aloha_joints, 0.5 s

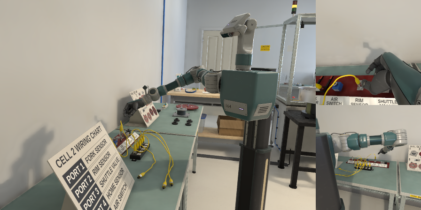R joints 80 121 -107 97 136 -11 8, 339 -629 171, 61 35 -71, 53 -85 3, 8, tips 16 31 124, 15 64 125, 7 44 68, -10 40 61, -22 39 55. Torso joints 736. Base. Camera 1013 789 535, -53 -83 -18, -85 53 3
[1.400, 2.105, -1.867, 1.686, 2.378, -0.191, 0.148, 0.08, 0.016, 0.031, 0.124, 0.015, 0.064, 0.125, 0.007, 0.044, 0.068, -0.010, 0.040, 0.061, -0.022, 0.039, 0.055, 0.736, 0.000, 0.000, 0.000]

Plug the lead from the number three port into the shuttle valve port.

[1.233, 2.116, -1.463, 1.819, 2.168, -0.641, 0.019, 0.08, 0.015, 0.031, 0.125, 0.015, 0.063, 0.125, 0.006, 0.044, 0.073, -0.010, 0.041, 0.066, -0.021, 0.039, 0.059, 0.736, 0.000, 0.000, 0.000]
